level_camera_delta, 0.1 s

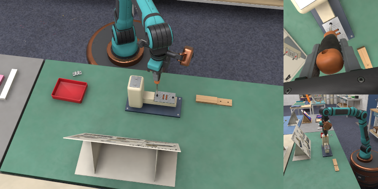R 47 1053 797, 0 100 0, 40 0 92, 33. Camera 1295, -2 83 55, 100 2 0

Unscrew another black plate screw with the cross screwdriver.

R499501499500431500491
